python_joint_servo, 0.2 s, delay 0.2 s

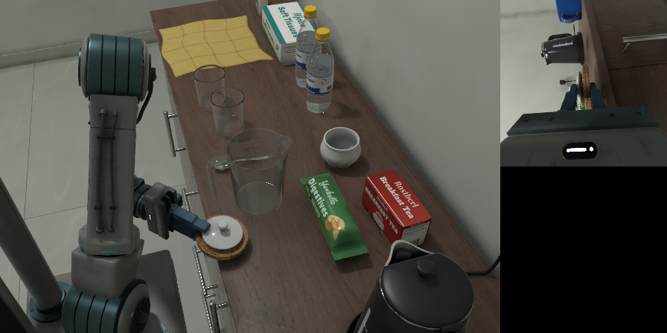R joints -58 29 30 145 -52 101 91, 242 137 858, 71 -70 -9, -7 7 -100, 24. Torso joints 341. Camera 198 -484 1621, 16 70 -70, 96 -26 -4
arm.servo_j([-1.008, 0.504, 0.526, 2.529, -0.905, 1.770, 1.592])
arm.gripper.move(0.024)
torso.move(0.341)

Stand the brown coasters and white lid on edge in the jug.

arm.servo_j([-0.982, 0.431, 0.548, 2.540, -0.902, 1.744, 1.532])
arm.gripper.move(0.018)
